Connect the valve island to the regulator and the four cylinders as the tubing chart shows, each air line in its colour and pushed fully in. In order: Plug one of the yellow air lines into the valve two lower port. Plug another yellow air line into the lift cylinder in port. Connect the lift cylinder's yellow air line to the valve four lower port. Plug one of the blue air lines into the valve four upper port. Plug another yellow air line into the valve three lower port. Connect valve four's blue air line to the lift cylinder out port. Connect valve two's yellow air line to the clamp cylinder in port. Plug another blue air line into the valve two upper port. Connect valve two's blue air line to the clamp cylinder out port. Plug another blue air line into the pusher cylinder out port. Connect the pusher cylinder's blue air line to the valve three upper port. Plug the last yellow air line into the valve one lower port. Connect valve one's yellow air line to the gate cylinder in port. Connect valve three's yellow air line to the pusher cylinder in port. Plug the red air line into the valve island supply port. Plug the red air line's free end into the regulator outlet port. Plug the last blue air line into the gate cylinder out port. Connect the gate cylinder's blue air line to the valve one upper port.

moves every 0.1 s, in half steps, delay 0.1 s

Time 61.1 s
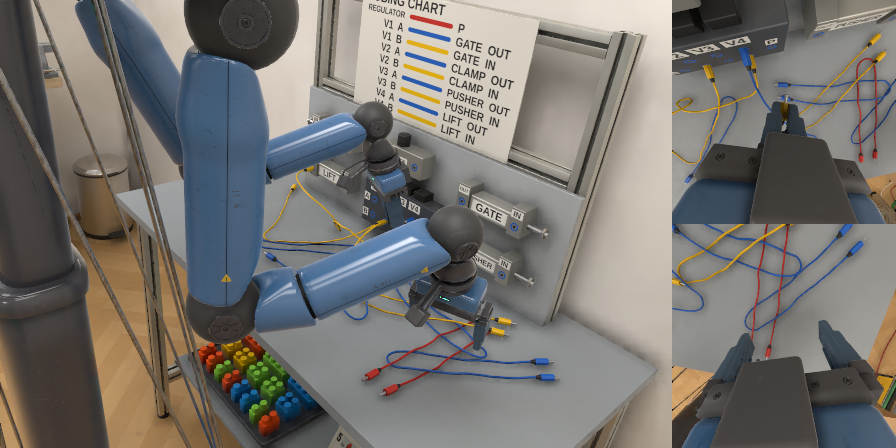C528 R556644437517594530586500449094e471613404 L541637519531594511535500406011e448604497

L484514576502452500500
L482538563502468500500
L486558550502484500500
L495572536
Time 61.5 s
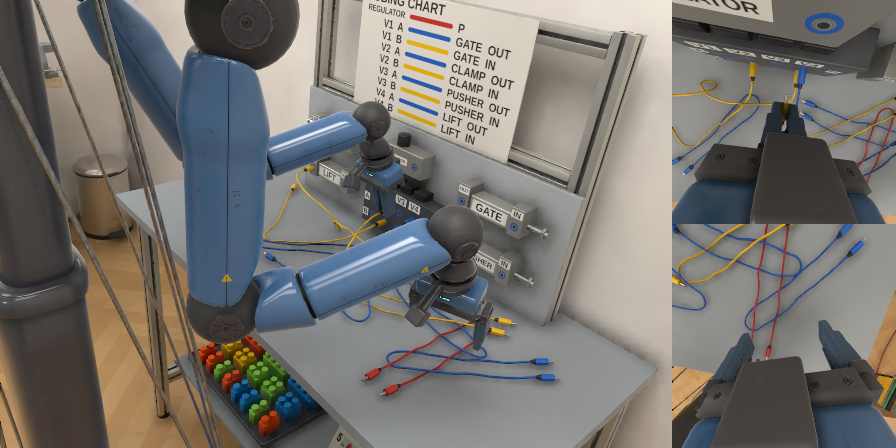C528 R556644437517594530586500449094e471613404 L538643535525594521562501422011e448603500

L503572524
L507562516
L510546510
L508528506
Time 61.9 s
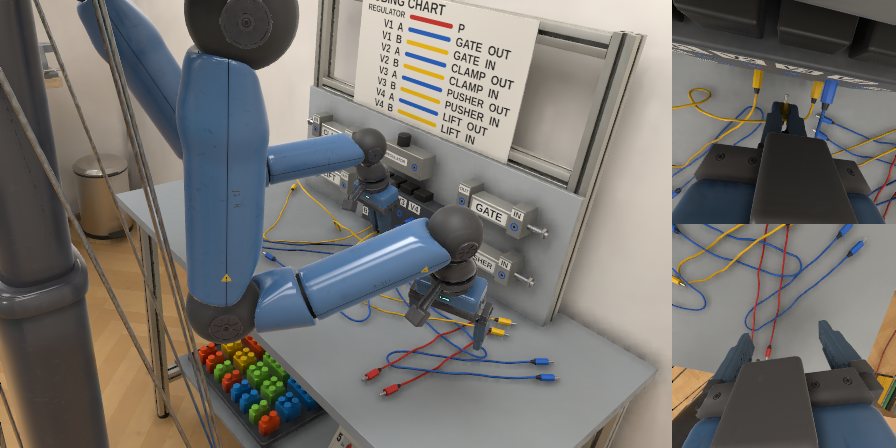C528 R556644437517594529586500449094e471613404 L539659541525594522563501422011e449603503

L506514506
L504504504
hold
hold
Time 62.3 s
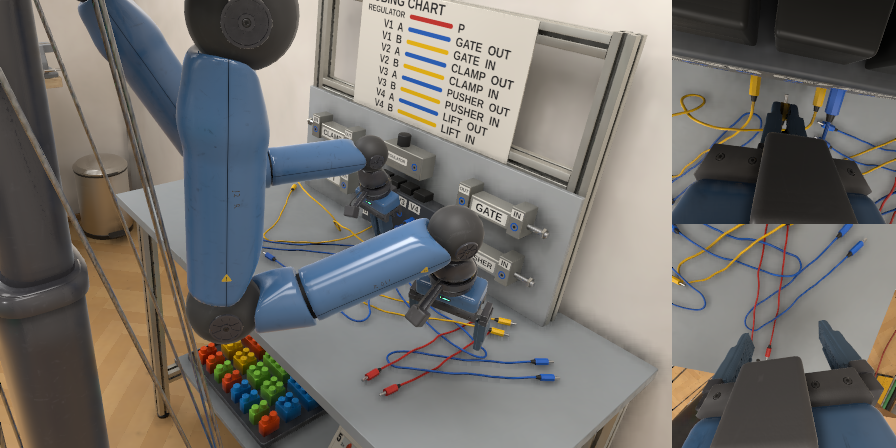C528 R556644437517594530586500449094e471613404 L540661542525594522563501422011e450602503

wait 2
L500500498
L502500498
hold
L500498500
hold
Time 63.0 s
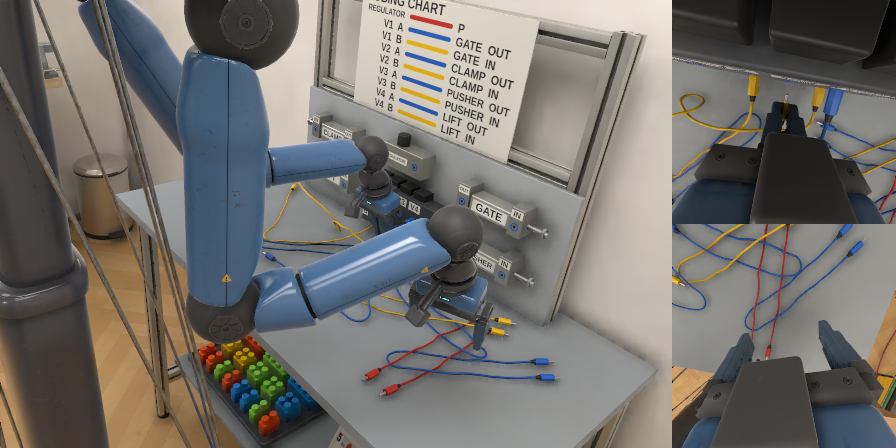C528 R556644437517594530586500449094e471613404 L540661541525594522563501422011e450602503

hold
L506494506500498498500
L512488512
L512492510500498498500
L508498508
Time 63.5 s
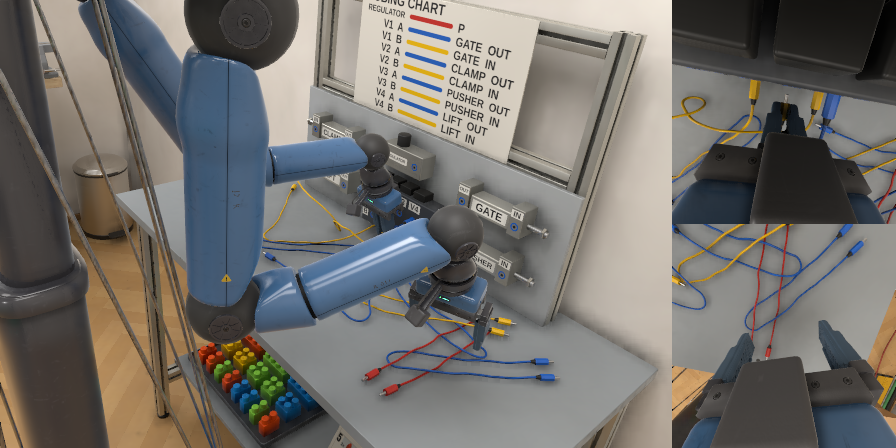C528 R556644437517594530586500449094e471613404 L542659543526594522564500423011e451601504

L508498506
L508498504
L506500504
L504500504
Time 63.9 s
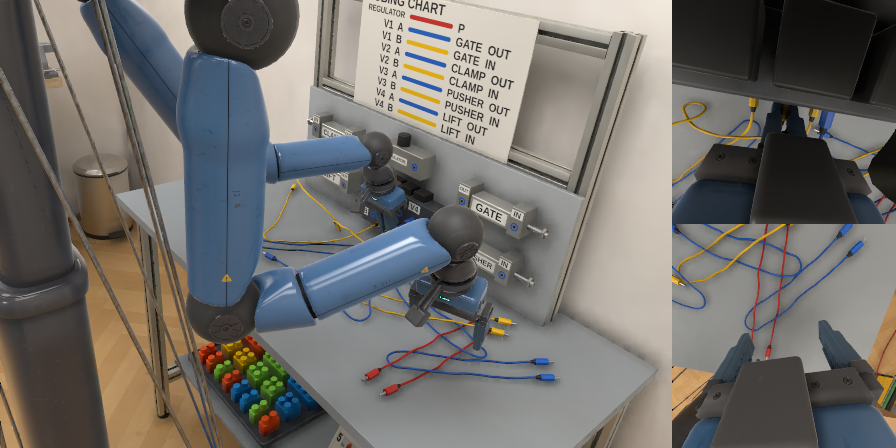C528 R556644437517594530586500449094e471613404 L544659544526594522564500423011e453600505

hold
L502500502
hold
hold
L504500504
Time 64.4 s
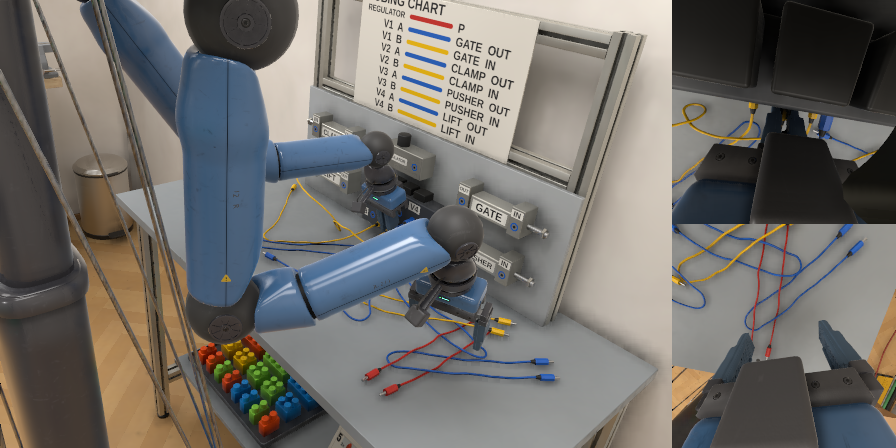C528 R556644437517594530586500449094e471613404 L544659545526594522564500423011e453600505

L508500506
L510500508
L512500510
L514500512
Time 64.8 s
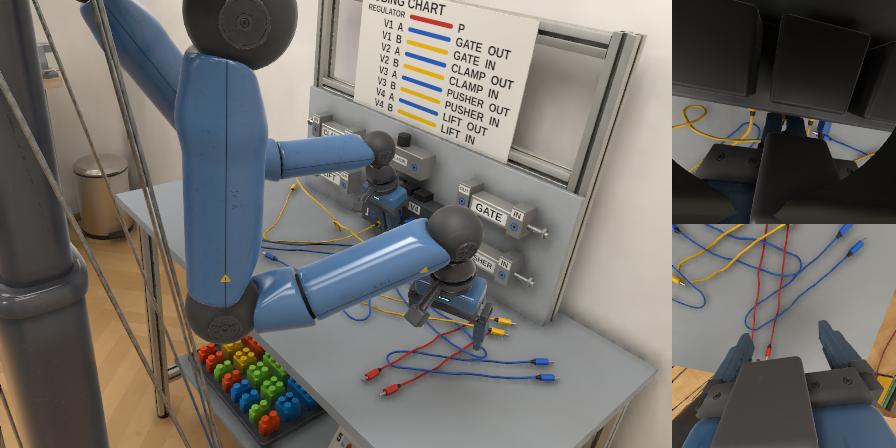C528 R556644437517594530586500449094e471613404 L545659545526594521564500423011e455599506

L516500515
L517500517
L516500515
L512500510
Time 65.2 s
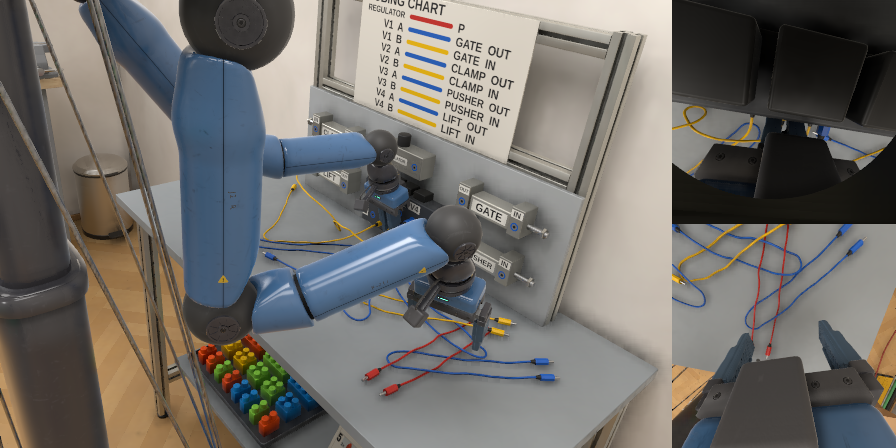C528 R555644436518594530586500449094e471613404 L545659545525595521564500423011e456598506

L510500508
L506500504
L502500502
L500500500
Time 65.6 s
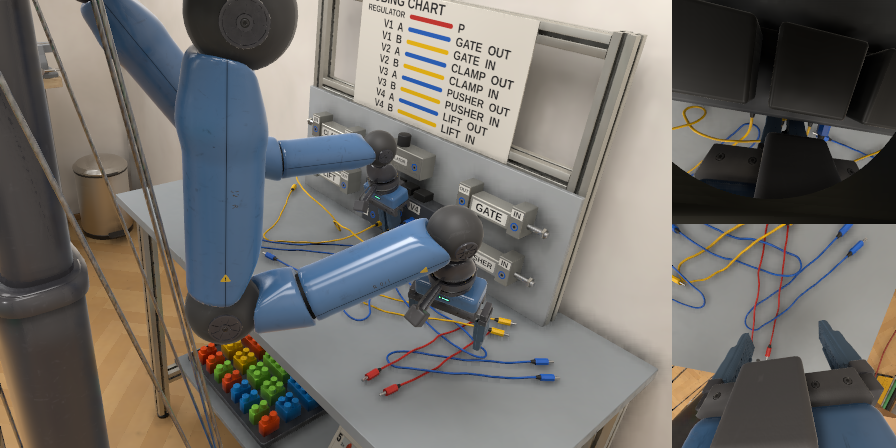C528 R556644437517594530586500449094e471613404 L545659545526594522564500423011e455599506

hold
L500500500
hold
hold
L500500500500500500510
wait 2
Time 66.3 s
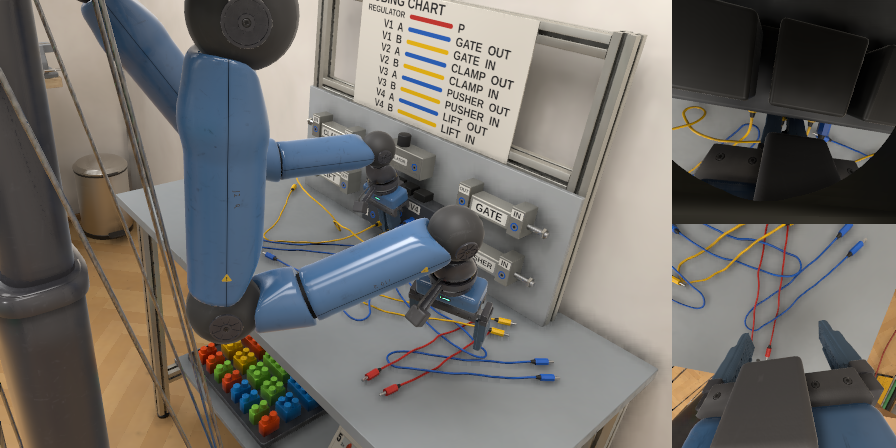C528 R556644437517594530586500449094e471613404 L545659545526594522564500423011e454599505

hold
hold
hold
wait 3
L498500498504500496500
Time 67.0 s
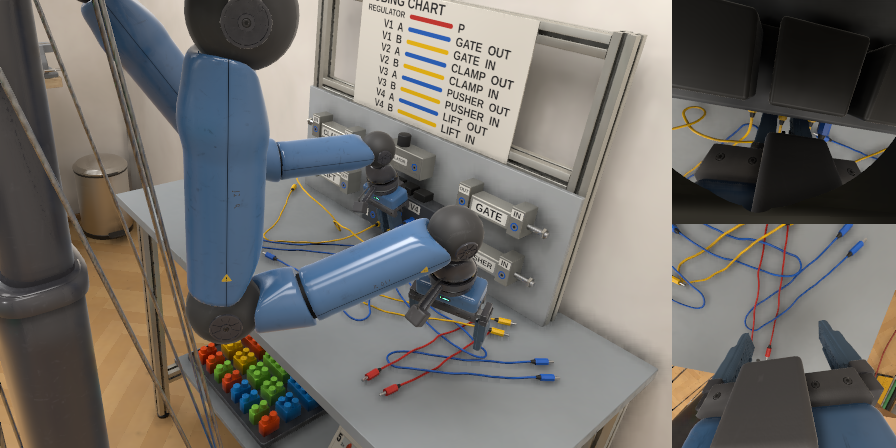C528 R556644437517594530586500449094e471613404 L545659545526594522564500423021e454599505

L496500498506500492500
L496502498506500492500
L496502498506500494500
L496502496
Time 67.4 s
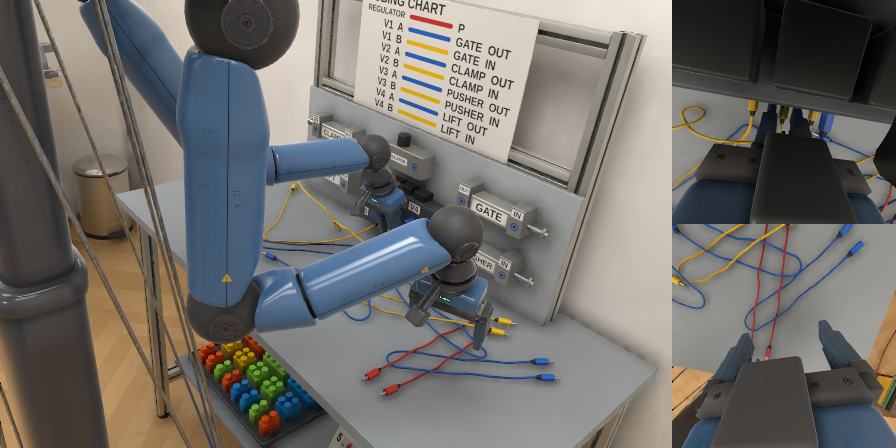C528 R556644437517594530586500449094e471613404 L544659545531592526564500423021e450602503

hold
L498500500
L498500500500500500478
hold
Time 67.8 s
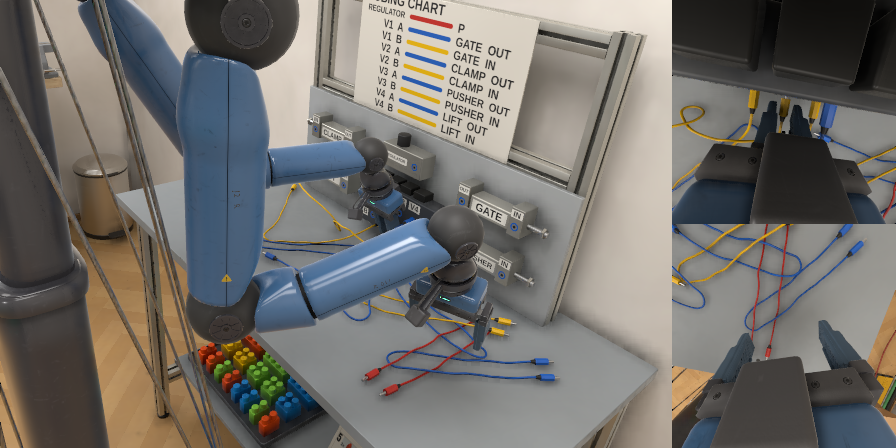C528 R556644437517594530586500449094e471613404 L544660545532591527564500423021e450602503

hold
hold
hold
L500496500494500504500
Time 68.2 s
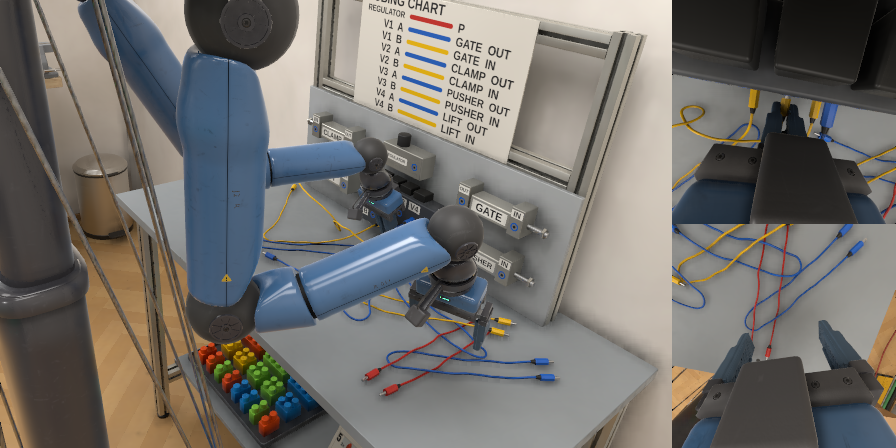C528 R556644437517594530586500449094e471613404 L544660545532591527564500423011e450602503

L500494500490500512500
L500496500492500510500
hold
hold
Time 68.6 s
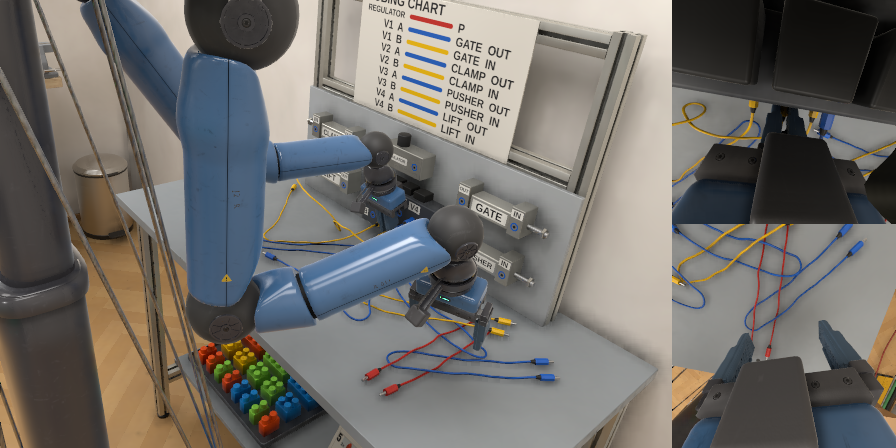C528 R556644437517594530586500449094e471613404 L543659544526594521564500423011e453600505

L502498502
L506498504
L510498508
L514498510
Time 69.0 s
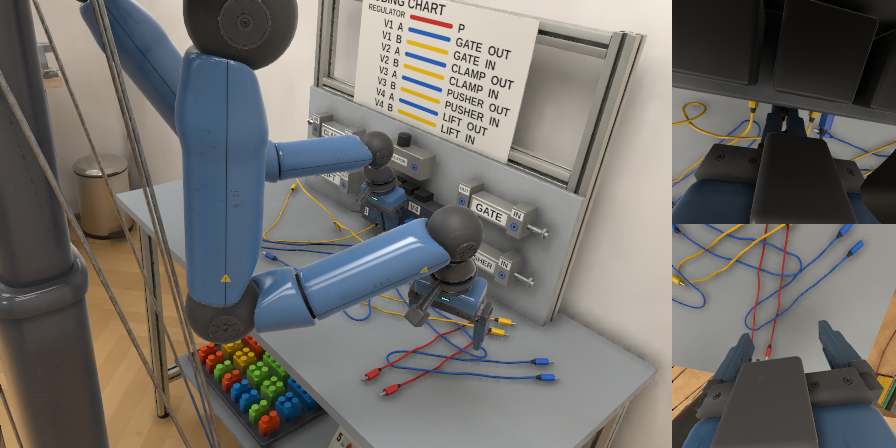C528 R555644437517594530586500449094e471613404 L543659544526594521564500423011e454600505

L518500515
L521500517
L523500521
L525500521
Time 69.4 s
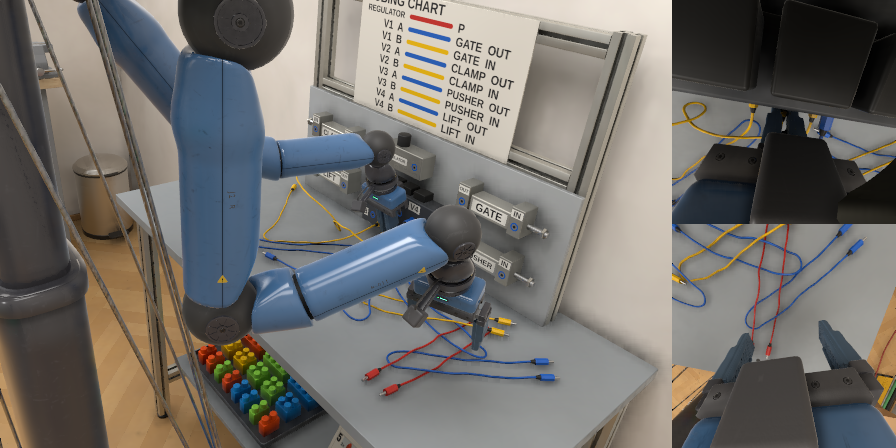C528 R555644436518594530586500449094e471613404 L544659544524595520564500423011e455598506

hold
L516496513
L514496510
L512496510
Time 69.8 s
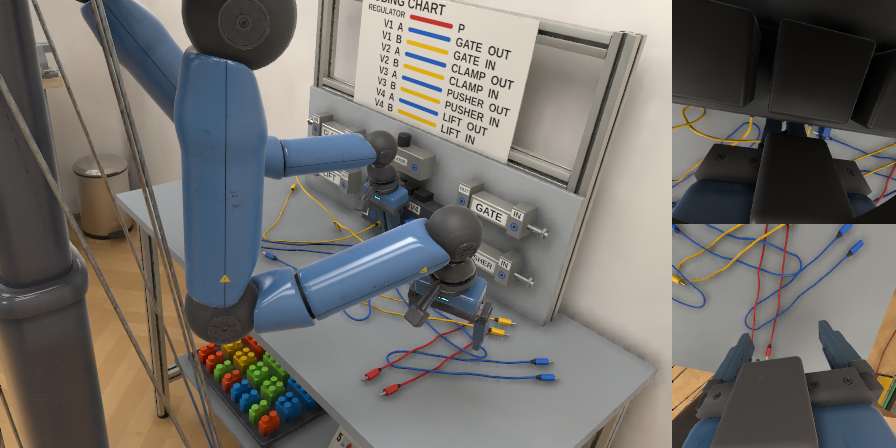C528 R555644437517594530586500449094e471613404 L545660545524595520564500423011e456598506

L510496508
hold
hold
hold
L504496504
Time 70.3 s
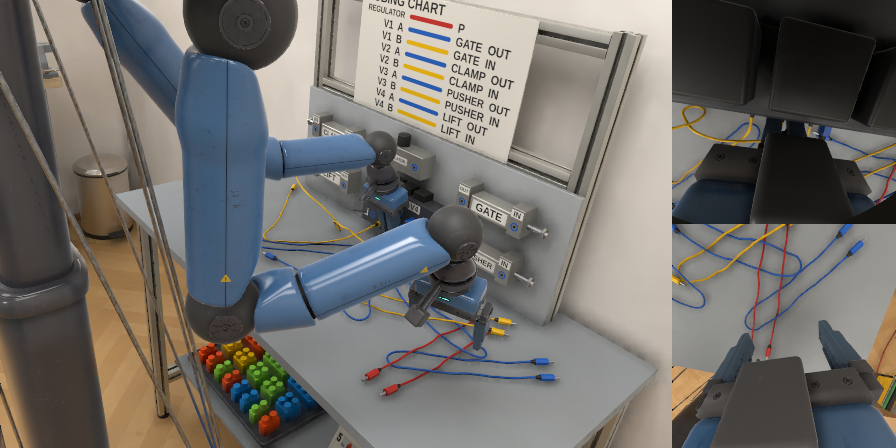C528 R556644437517594530586500449094e471613404 L545660545525595520564500423011e455598506

L500496500
L496496498
L496496496
hold
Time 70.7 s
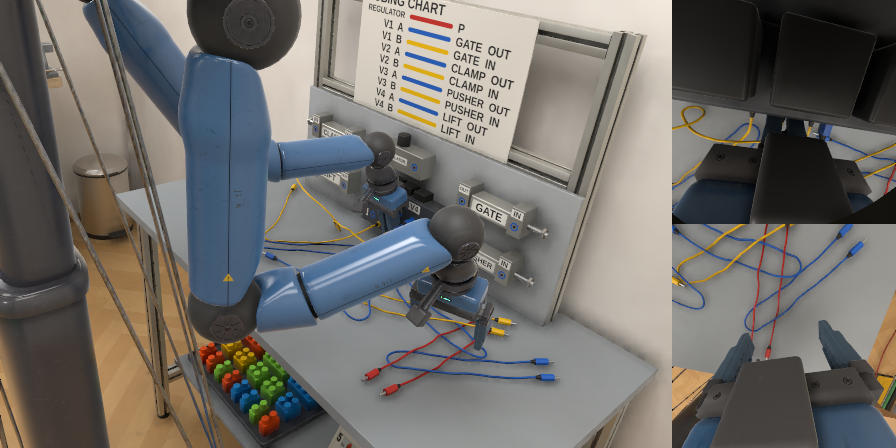C528 R556644437517594529586500449094e471613404 L545660545526594521564500423011e454600505

hold
L498498498
hold
hold
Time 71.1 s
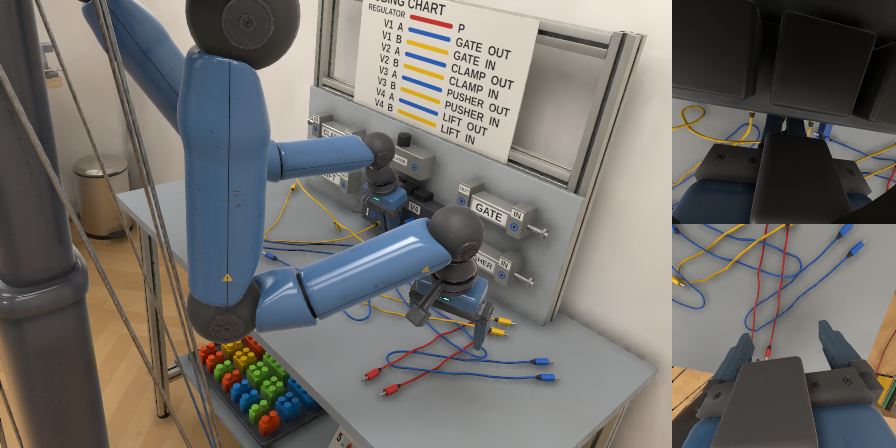C528 R556644437517594529586500449094e471613404 L545660545526594522564500423011e454599505

hold
L496498498500500500514
hold
hold
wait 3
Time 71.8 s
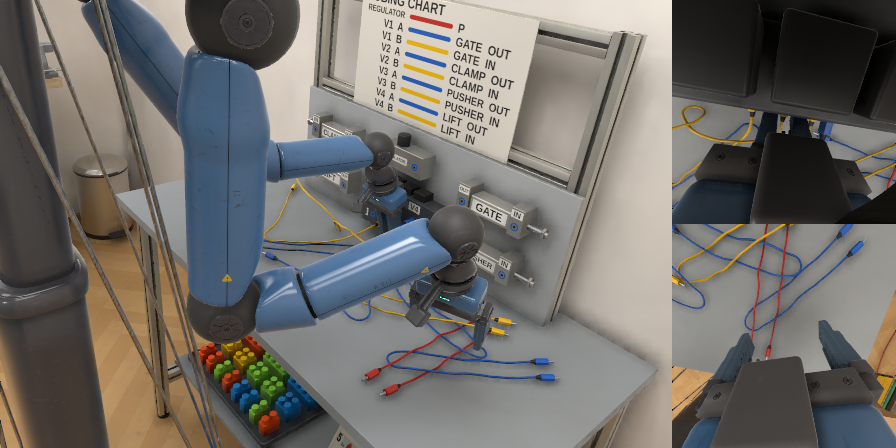C528 R556644437517594530586500449094e471613404 L544660545527594522564500423025e454600505

L500494500
L500484498502500498500
L496474496
L490464492502498498500
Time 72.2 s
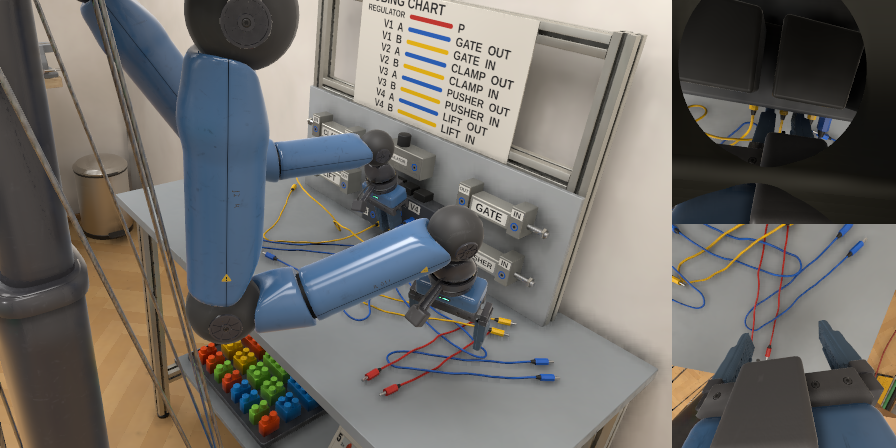C528 R556644437517594529586500449094e471613404 L544657545527594522564500423025e452600505

L484452491500486500504
L480436495500462500500
L470430499500442500500
L452444502498428500500
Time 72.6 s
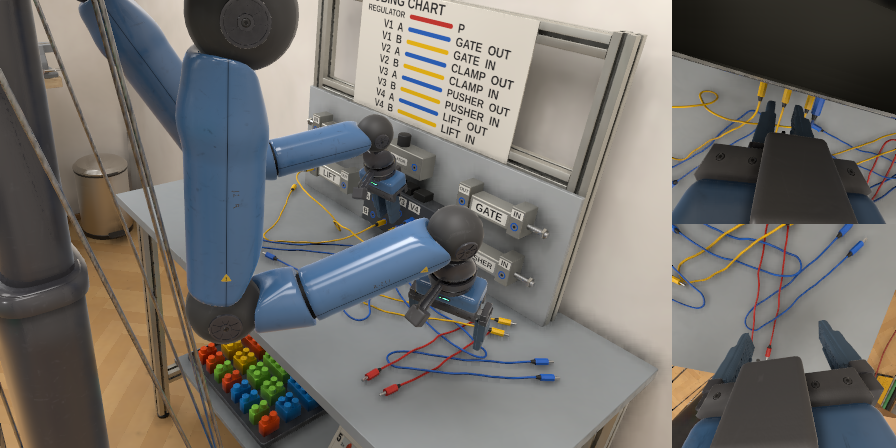C528 R556644437517594530586500449094e471613404 L540645544523593528578499437025e451601503

L434464504498418498500
L416486499498410500500
L406504495498404500500
L404518489500402500500
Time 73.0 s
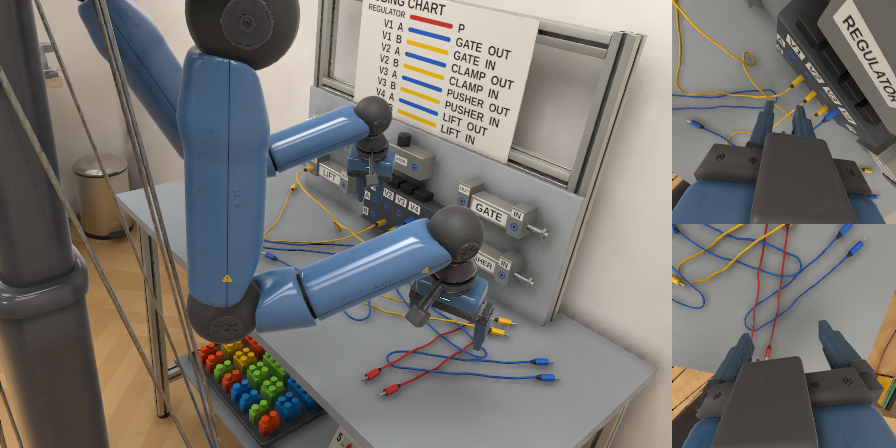C528 R556644437517594530586500449094e471613404 L527638544506594535599498487029e449603501

L408526485498402494500
L415530481499406482500
L417534477501416476500
L409542473501436484500
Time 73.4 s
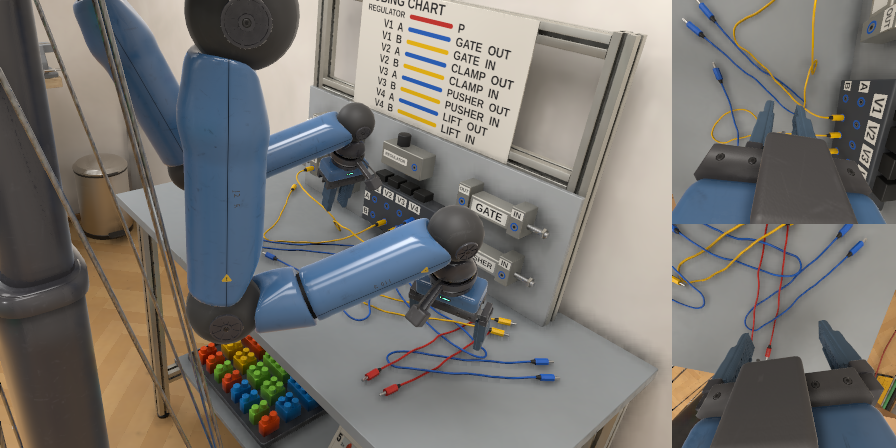C528 R556644437517594530586500449094e471613404 L505644540489595530576489563029e435609498

L403548471498460494500
L413546473496482504500
L429540476496496510500
L447536480496500512500
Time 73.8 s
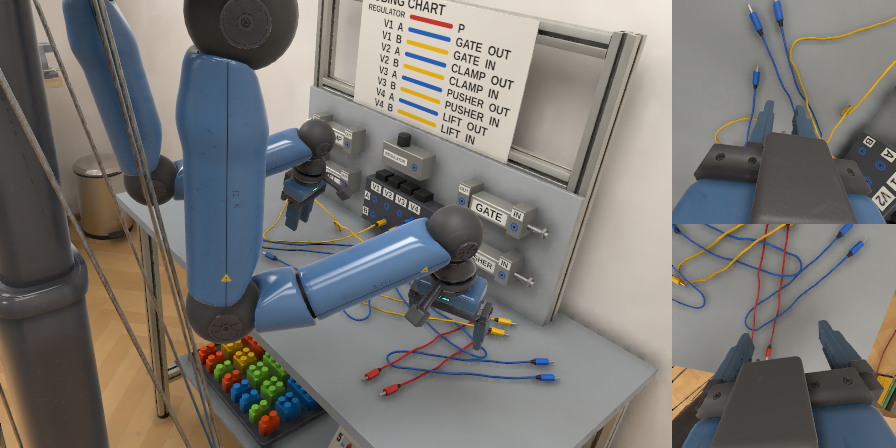C528 R556644437517594530586500449094e471613404 L485654534484596525557488581029e419613493

L462530485496500510500
L480522491498500508500
L492514496498500506500
L498506498
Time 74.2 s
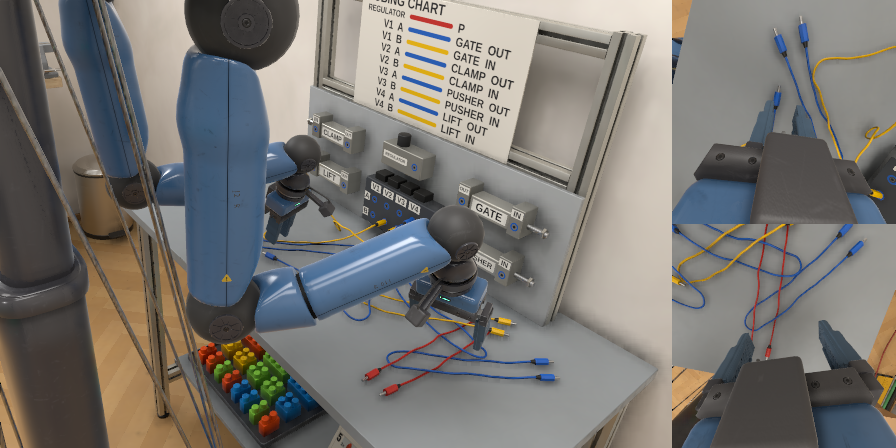C528 R556644437517594530586500449094e471613404 L478660531478595523558494581029e416613492

hold
L500500500
hold
L498502500
L496512498500500502500
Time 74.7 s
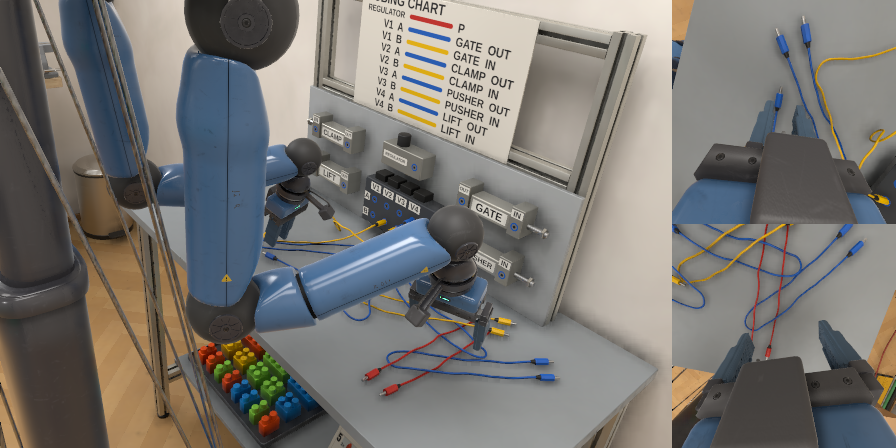C528 R556644437517594530586500449094e471613404 L478661531477595522558495582029e416613492

L496524496498500504500
L494536496498500508500
L494540498498500508500
L498536498498500504500
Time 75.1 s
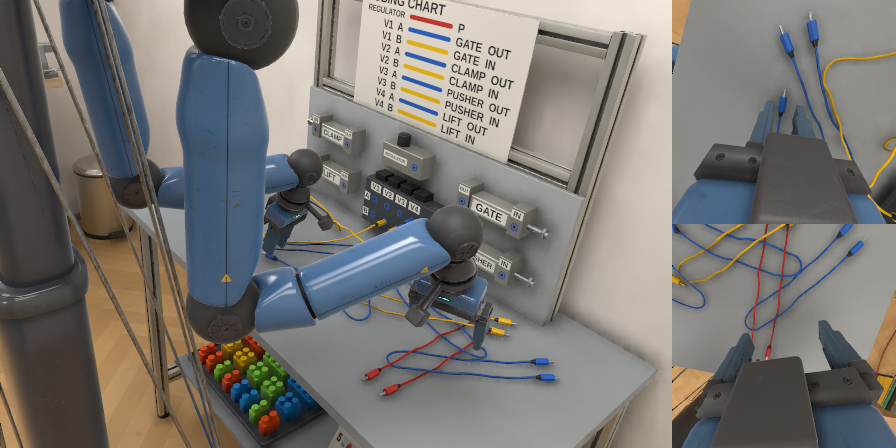C528 R556644437517594530586500449094e471613404 L477668530472594521558499582029e417613492

L498526500
L498518500
L500510500
hold
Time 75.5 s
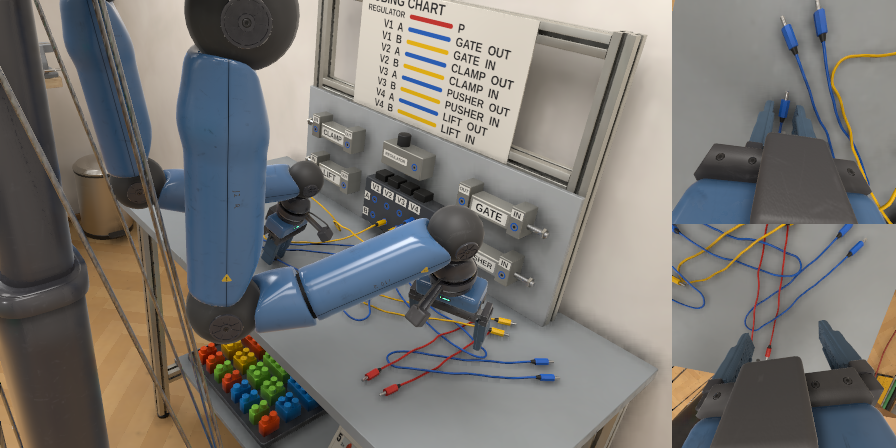C528 R556644437517594530586500449094e471613404 L476673530472594520558500582029e418613492

L500502500
L500502500500500500471
hold
hold
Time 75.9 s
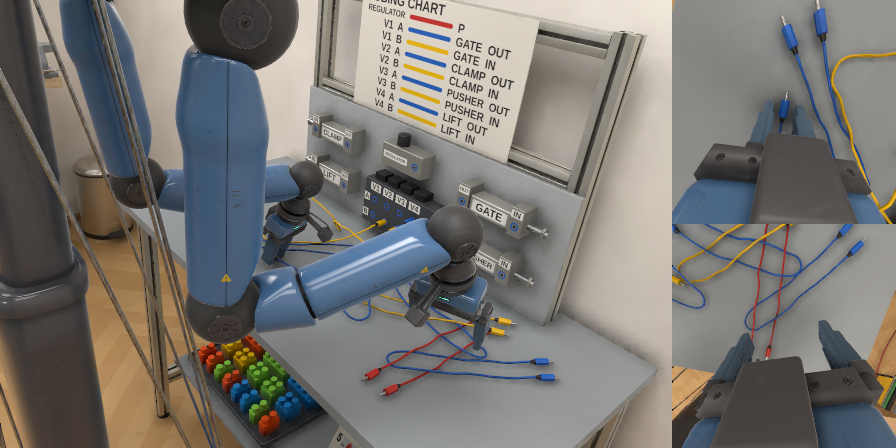C528 R556644437517594530586500449094e471613404 L476673530472594520558500582029e418613492

hold
hold
hold
hold
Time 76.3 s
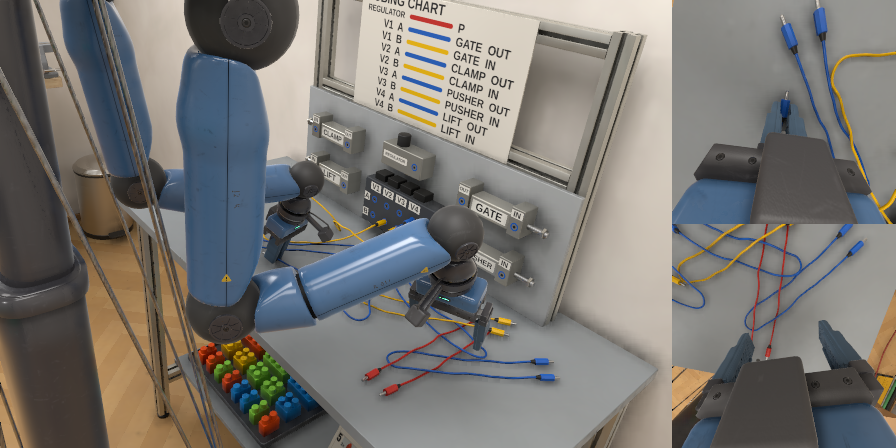C528 R556644437517594530586500449094e471613404 L477673530472594520558500582011e418613492

hold
L498490500
L496474502500502500500
L487460518500508500500
L477452535500516500500
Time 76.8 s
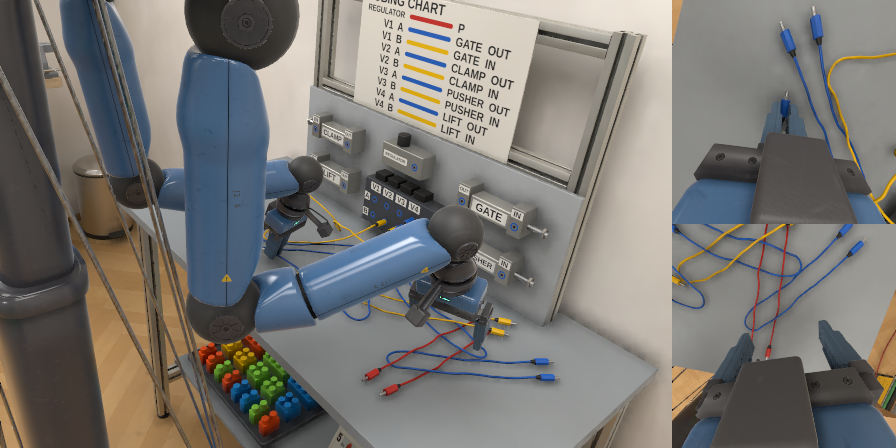C528 R556644437517594530586500449094e471613404 L475668532473594521560500580011e416613492

L464448561500532500500
L453450583500548502500
L455454591500560502500
L469460587502568500500
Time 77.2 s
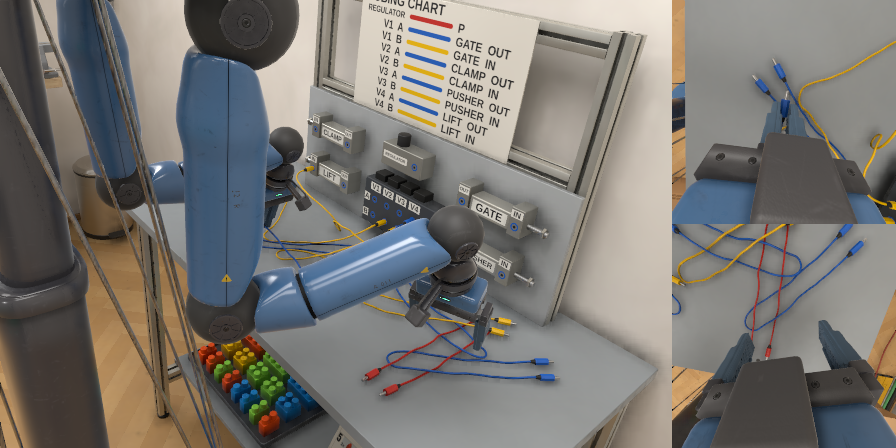C528 R556644437517594530586500449094e471613404 L466657548481594528584500555011e410613490

L502468574502570500500
L534476559502572500500
L574482550502582500500
L605488545502590500500
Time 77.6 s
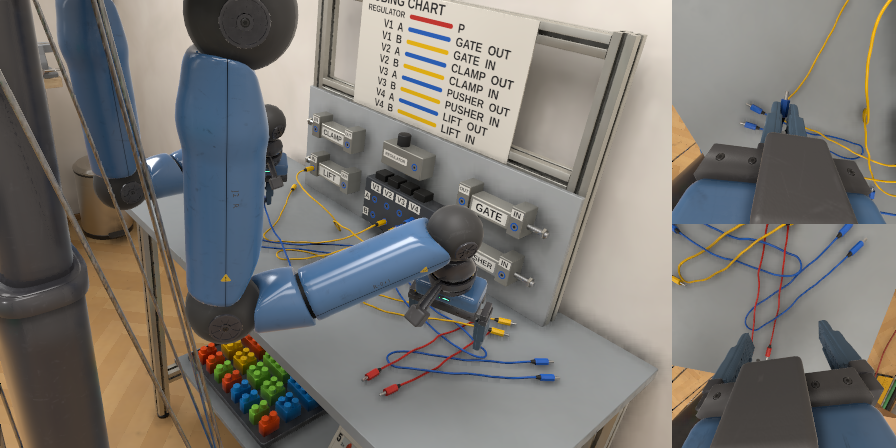C528 R556644437517594530586500449094e471613404 L473651562500594534600500500011e413613493

L617494540500590500500
L617500536500586500500
L601502537500578498500
L579504541500566498500
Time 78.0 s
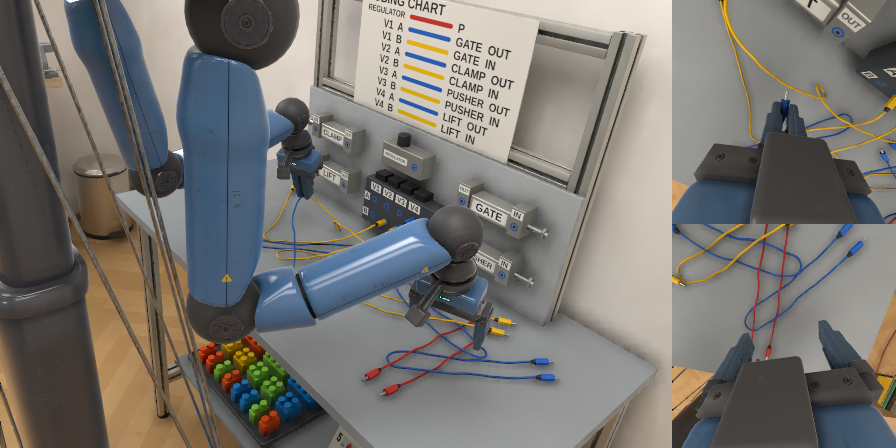C528 R556644437517594529586500449094e471613404 L496651570518594529583501445011e423611501

L555502540500544498500
L537500537500524498500
L525500527500512500500
L516500515
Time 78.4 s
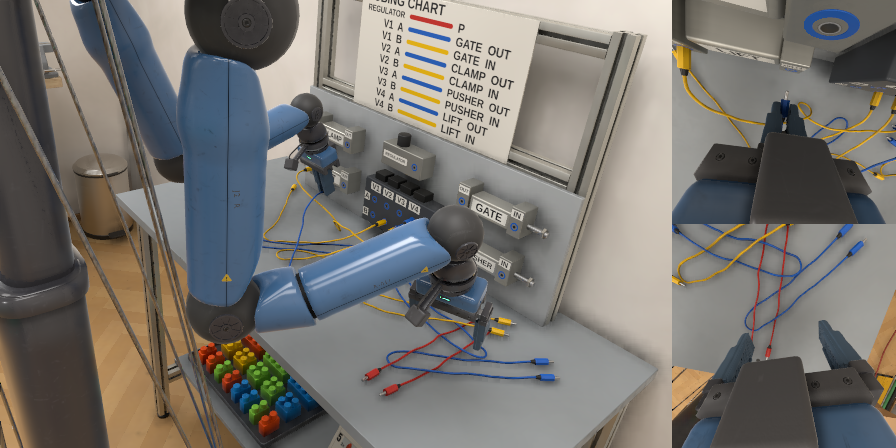C528 R556644437517594529586500449094e471613404 L507651578527594522564500423011e432607511

L508498504
hold
hold
hold
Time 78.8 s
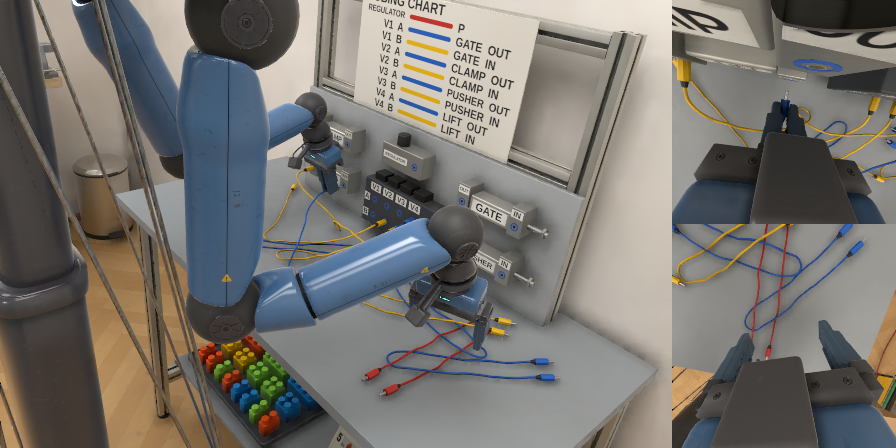C528 R556644437517594530586500449094e471613404 L508651579527594522563500422011e434606513

hold
hold
L500500502
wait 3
L500500502
L504498504
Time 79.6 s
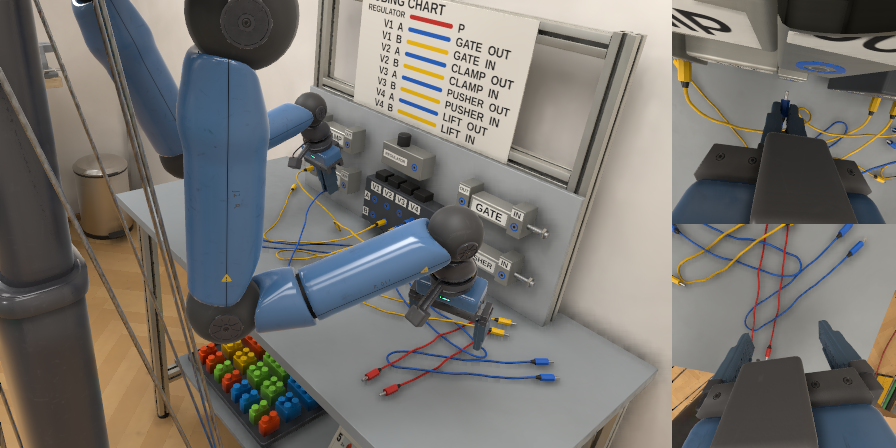C528 R556644437517594530586500449094e471613404 L508651580527594522563500422011e435606513

L508496506
L510498506
L508500506
L508500506
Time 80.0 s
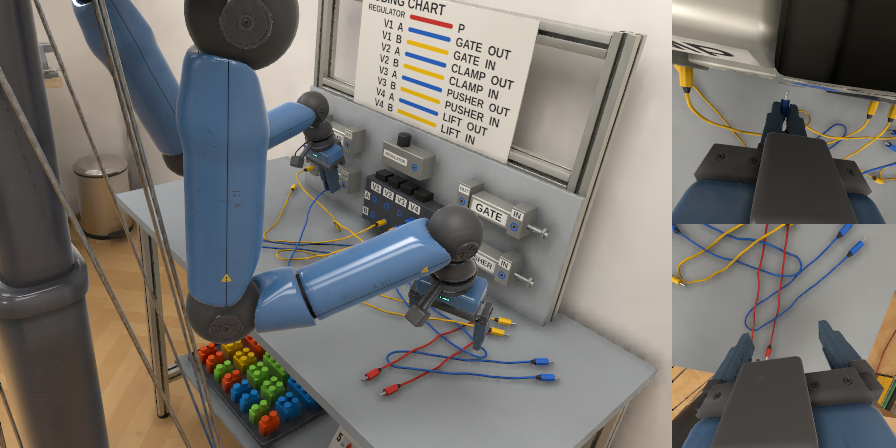C528 R556644437517594530586500449094e471613404 L510651581526594522563500422011e436605515

L508498506
L508498506
L508498508
L510500508
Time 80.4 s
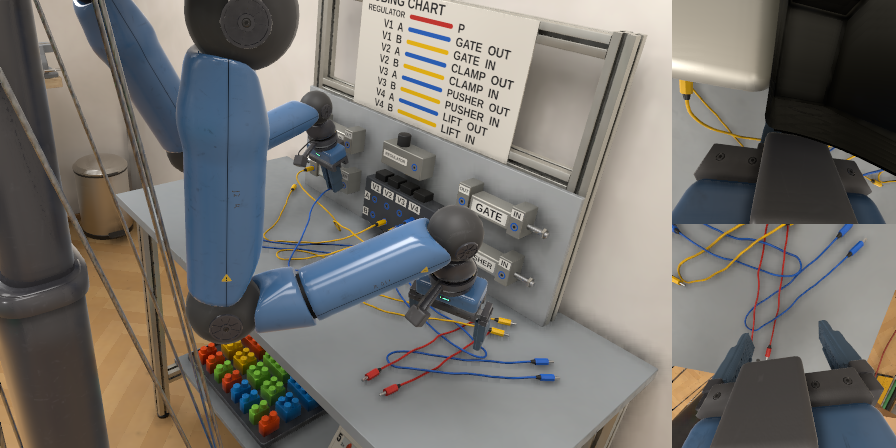C528 R556644437517594530586500449094e471613404 L512651582526594522563500422011e438604516

L510500510
L512500510
L514500512
L516500515
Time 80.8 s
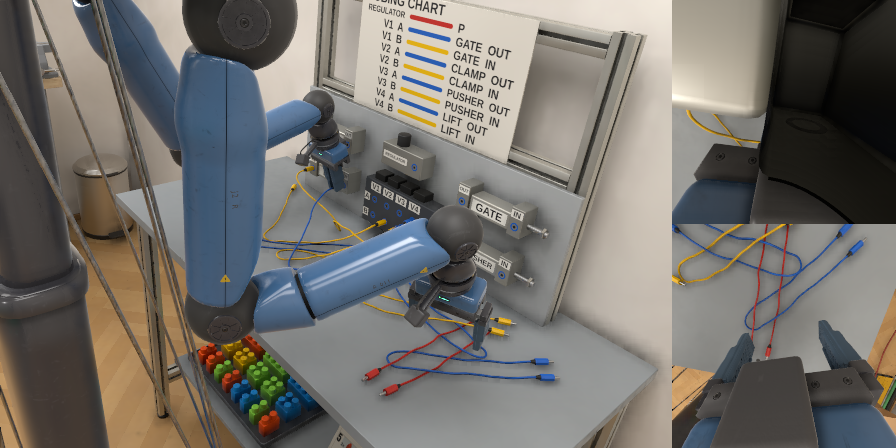C528 R555644437517594530586500449094e471613404 L512651583526594521563500422011e439603518

L518500515
L516500515
L510500508
L506500506
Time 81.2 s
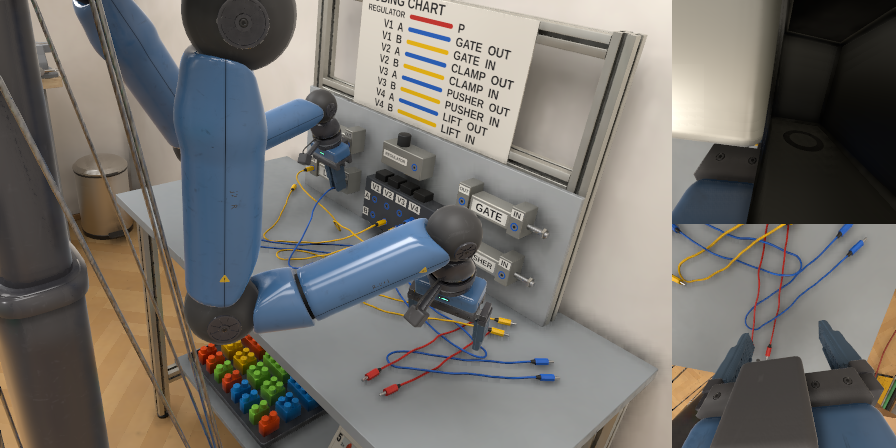C528 R555644437517594530586500449094e471613404 L513651584525595521563500422011e440602518

L502500504
L500500500
L498500498
L496500496
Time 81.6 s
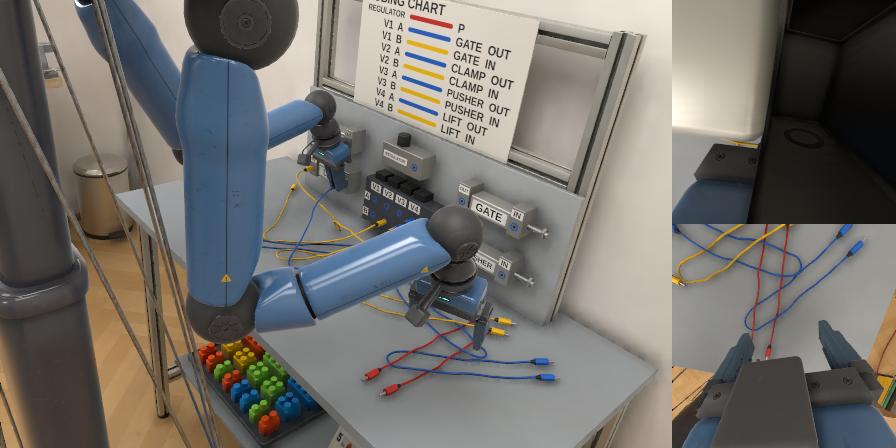C528 R556644437517594529586500449094e471613404 L513651584526594522563500422011e439603517

hold
hold
L496498496498500500513
hold
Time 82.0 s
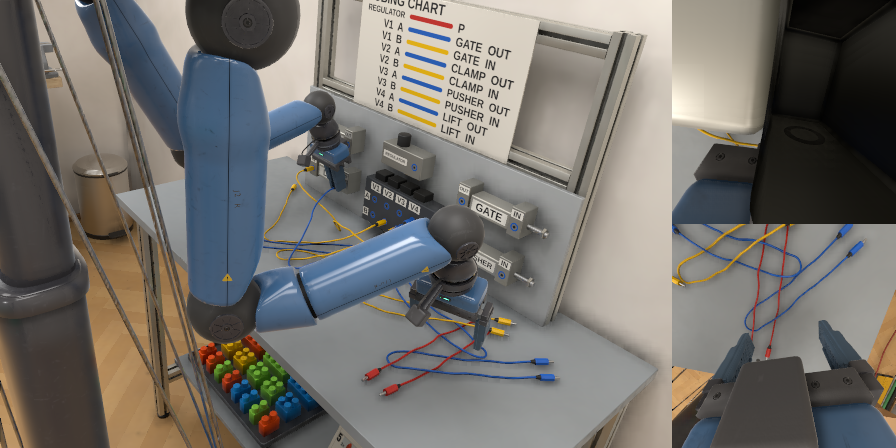C528 R556644437517594529586500449094e471613404 L513651584527594522563500423011e439603517

hold
hold
hold
hold
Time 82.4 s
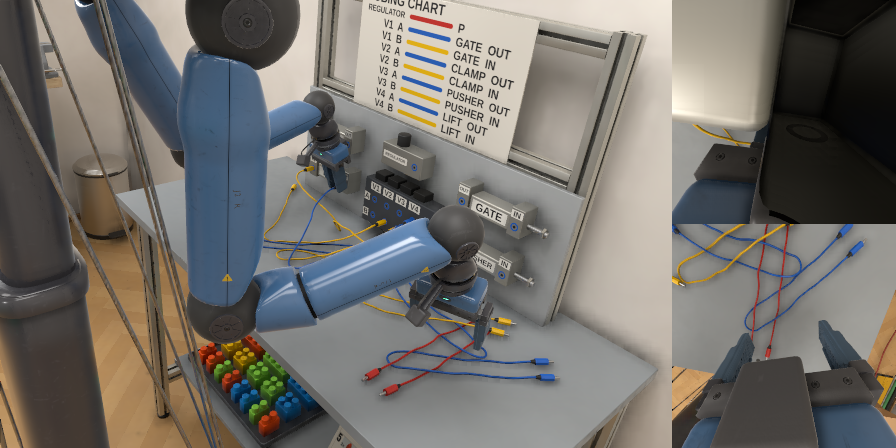C528 R556644437517594530586500449094e471613404 L513651583527594521563500423024e439604517

L498498500
L496490498502500500500
L490474492
L477450481
